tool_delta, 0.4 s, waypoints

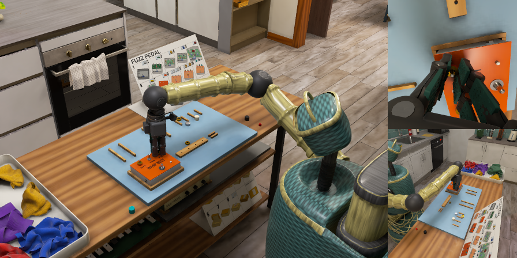R -138 998 1315, 0 100 0, 30 0 -95, 15. Base. Camera 1080, 0 57 83, 100 0 0

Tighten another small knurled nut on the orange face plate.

R500501500500500597494 B500500500
